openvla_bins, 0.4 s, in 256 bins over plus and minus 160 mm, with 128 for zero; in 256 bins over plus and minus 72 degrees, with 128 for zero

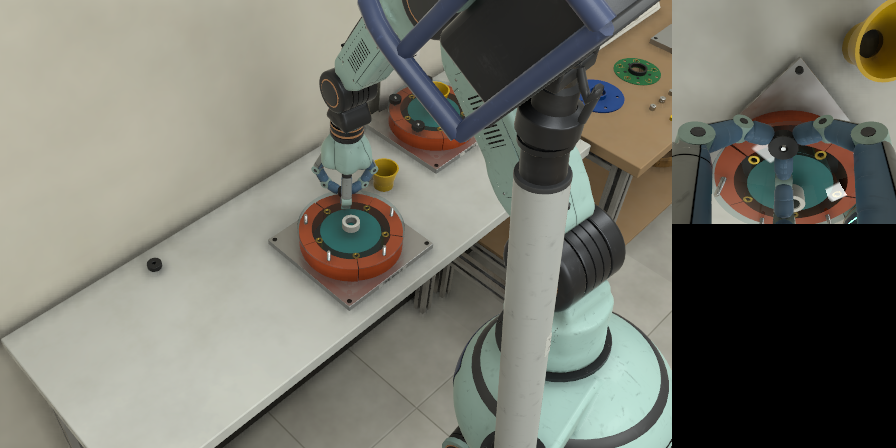R 17 -53 1499, -1 69 72, 88 35 -32, 21, tips 0 -19 132, 16 9 132, -16 9 132. Base. Camera 1932, 1 -69 -72

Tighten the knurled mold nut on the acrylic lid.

128 128 128 128 128 128 53 128 121 130 137 132 131 120 133 131 128 128 128
